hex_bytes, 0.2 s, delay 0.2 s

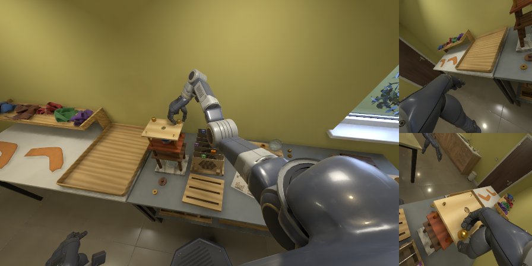R -111 474 553, 0 100 0, -94 0 -33, 31, tips 15 24 124, 24 70 125, 6 70 126, -10 40 66, -21 39 59. L -382 607 28, -9 99 10, 67 13 -73, 96, tips 15 12 123, 21 -106 124, 4 -106 125, -13 -107 122, -28 -104 102. Base. Head -26 46. Camera 861, 0 72 70, 100 0 0

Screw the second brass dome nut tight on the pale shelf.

7F28097FD7FE802833CD080180A8008008008008007EF7F4800800800800800800800800800800800800000800800800800800800800800800800800800800800800800800800800800
